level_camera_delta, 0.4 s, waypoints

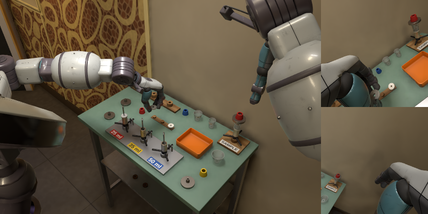R 261 389 550, 0 100 0, 75 0 66, 119, tips 21 -13 152, 30 130 154, 6 130 155. L -50 776 951, 0 100 0, -75 0 -66, 21, tips 22 -38 153, 33 -79 155, 9 -79 154. Base. Camera 934, -1 63 77, 100 2 0

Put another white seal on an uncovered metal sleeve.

R500500500500500500500t500500500 L462468440499500501485t500493499i500503500m499502499 B501500500
